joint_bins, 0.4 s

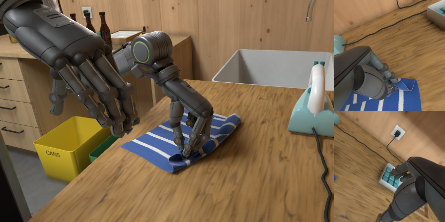R joints 42 8 113 5 -116 13, 679 -202 226, 0 0 -100, 100 0 0, 114, tips 18 -13 147, 25 124 148, 5 125 149, -15 125 145, -33 123 122. L joints 36 -10 81 -5 -80 22, 737 25 32, -6 -24 -97, -99 -7 8, 0, tips 18 -45 148, 29 -58 149, 7 -58 150, -12 -51 66, -26 -50 60. Torso joints 851. Camera 961 -512 410, -40 81 -43, 91 41 -7

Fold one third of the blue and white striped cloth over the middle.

128 128 128 128 128 128 255 128 128 128 128 128 128 128 128 128 128 128 128 128 128 128 127 128 131 129 125 126 0 128 128 128 128 128 128 128 128 128 128 128 128 128 128 128 128
